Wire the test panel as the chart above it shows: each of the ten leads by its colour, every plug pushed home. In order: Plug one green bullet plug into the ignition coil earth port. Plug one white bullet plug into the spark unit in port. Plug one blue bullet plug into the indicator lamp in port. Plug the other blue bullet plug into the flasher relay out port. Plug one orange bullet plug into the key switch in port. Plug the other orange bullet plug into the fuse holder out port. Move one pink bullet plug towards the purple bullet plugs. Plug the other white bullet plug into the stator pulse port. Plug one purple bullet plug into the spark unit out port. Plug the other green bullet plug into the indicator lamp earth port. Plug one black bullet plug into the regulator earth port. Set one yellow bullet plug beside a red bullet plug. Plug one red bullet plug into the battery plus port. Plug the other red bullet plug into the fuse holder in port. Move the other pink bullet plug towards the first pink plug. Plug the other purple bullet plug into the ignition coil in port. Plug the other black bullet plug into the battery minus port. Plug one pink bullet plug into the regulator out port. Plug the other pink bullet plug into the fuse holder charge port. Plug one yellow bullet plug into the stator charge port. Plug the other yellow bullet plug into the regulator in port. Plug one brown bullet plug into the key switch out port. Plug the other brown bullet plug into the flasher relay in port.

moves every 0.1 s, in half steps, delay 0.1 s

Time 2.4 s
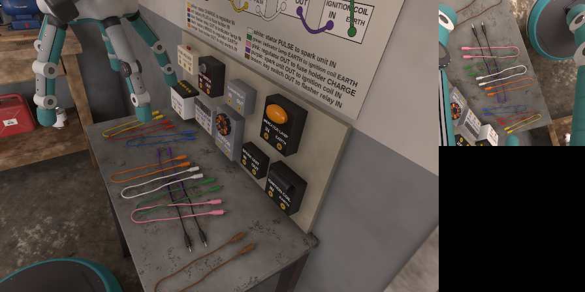C536 R464542339500600500429500571158t500410647i585472647m553573647r447573647l415472647e385417354

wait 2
R504504495498500499500
R509510488495502496500
R516518480494502494500
R524526475493502491500
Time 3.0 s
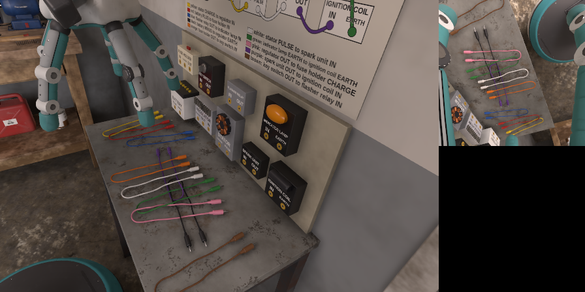C536 R466544337502600498430503571158t500410647i585472647m553573647r447573647l415472647e386417354

R530532468490504488500
R536536464488502485500
R539540463487502483500
R543546462488502481500
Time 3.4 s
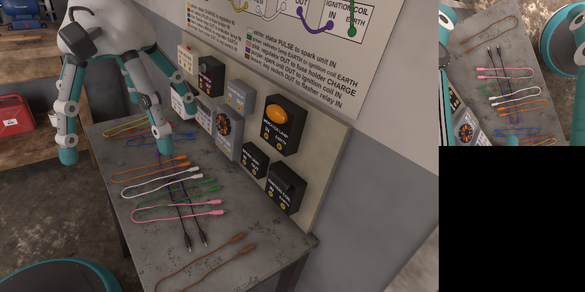C536 R473551329511599490432514572158t500410647i585472647m553573647r447573647l415472647e393419352

R549548464491500478500
R551552470492498474500
R551554476495496473500
R548554485499494474500
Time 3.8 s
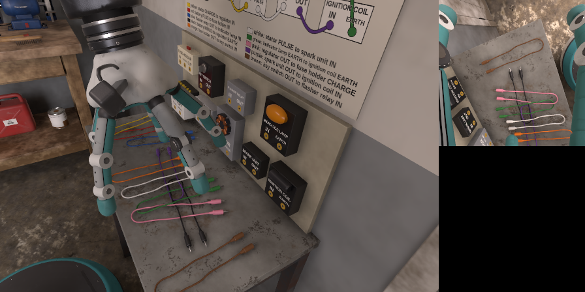C536 R484563322527595484435530570158t500410647i586472647m553573647r447573647l415472647e403424349

R546554495503494474500
R543556505508492471500
R537556515512490472500
R529552525516488474500
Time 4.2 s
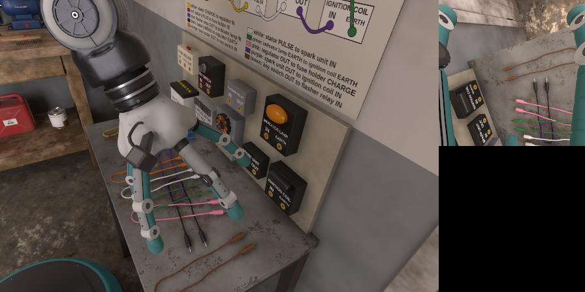C536 R495575322545588489439540568158t500410647i586472647m553573647r447573647l414472647e414432344

R521548535521488476500
R513546541525488479500
R507542545526488482500
R499536549527490484500
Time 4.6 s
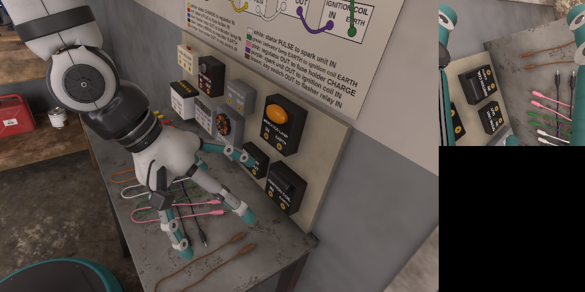C536 R500586330559580507439539569158t500410647i586472647m553573647r447573647l414472647e424441339

R492530550526490486500
R489524547526490488500
R487520542525492490500
R485514537524492494500
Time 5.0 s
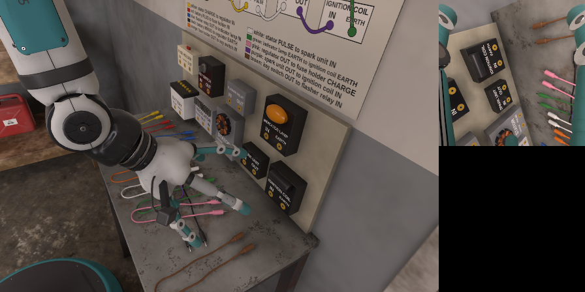C536 R500592341565571526437531571158t500410647i586472647m553573647r447573647l414472647e430449335

R485510531518494496500
R488506521514496497500
R493504514510496497500
R495500507
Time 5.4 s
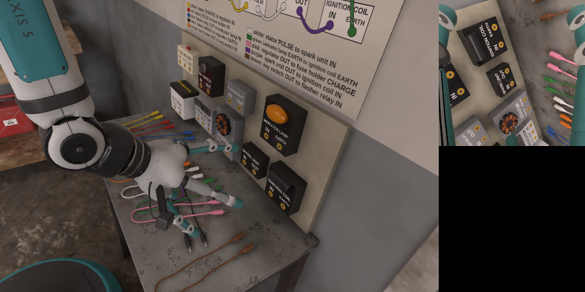C536 R497594347566565537435524572158t500410647i586472647m553573647r447573647l414472647e433454333

hold
R497498501
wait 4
R496496501
hold
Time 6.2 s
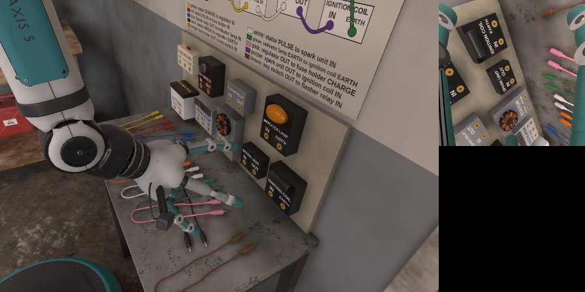C536 R497595348566564538435524572158t500410647i586472647m553573647r447573647l414472647e433455332

hold
hold
R495508513t500503500i497501500m498497500r502497500l503501500
R492522529t500507500i493502500m496494500r504494500l507502500
R487536547t500510500i491503500m494492500r506492500l509503500
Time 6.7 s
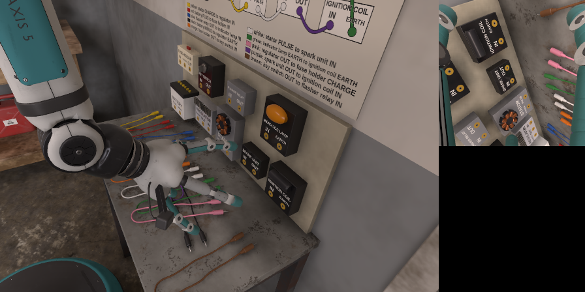C536 R497595349566564538435524572158t500411647i585472647m552572647r448572647l415472647e434456333

R483546558t500510500i490503500m494492500r506492500l510503500
R484548562t500509500i490503500m494492500r506492500l510503500
R484546562t500506500i490503500m494492500r506492500l510503500
R485542558500498500500t500505500i490503500m494491500r506491500l510503500
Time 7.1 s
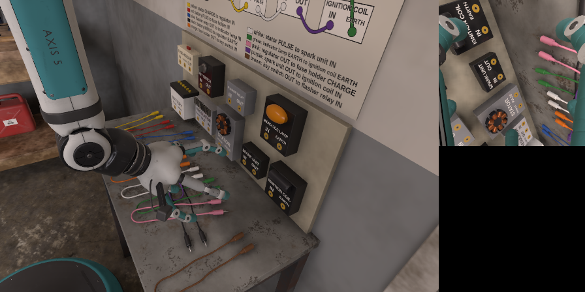C536 R494605360566564538435524572136t500424647i572476647m545562647r455562647l428476647e440463339

R486536550t500505500i490504500m494491500r506491500l510504500
R488526538t500507500i490504500m493491500r506491500l510504500
R493516525t500508500i496501500m497497500r503497500l504501500
R496506511t500508500i496501500m497497500r503497500l504501500
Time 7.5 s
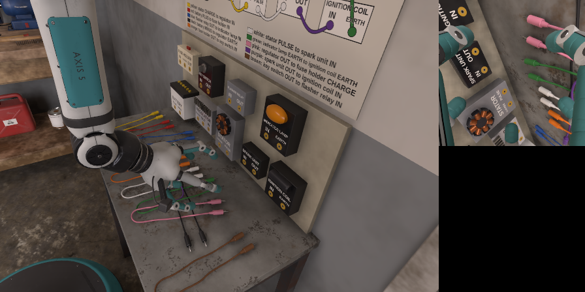C536 R492613372566565539434524572114t500431647i560481647m537551647r463551647l440481647e445471348

R497500503t500508500i497501500m498498500r502497500l503501500
Rt500505500i487504499m492489499r508489499l513504499
Rt500497500i499500500m500499500r500499500l501500500
R498500499t500499500i499500500m500499500r501500500l501500500
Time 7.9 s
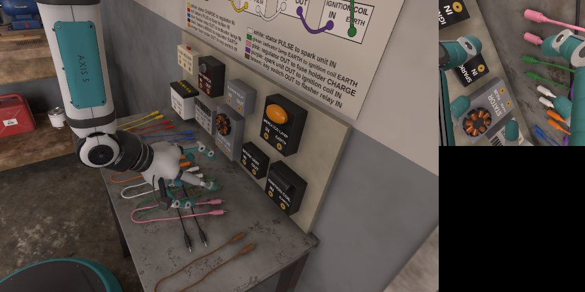C536 R492614373566564539434524572099t500441647i554482647m533546647r467546647l446482647e446472349

R502504505t500503500i499500500m500499500r500499500l501500500
R509508512t500508500i494502500m496495500r504495500l506502500
R513516517500502500500t500510500i491503500m494492500r506492500l509503500
R517520523500504500500t500511500i490504500m493491500r507491500l510504500
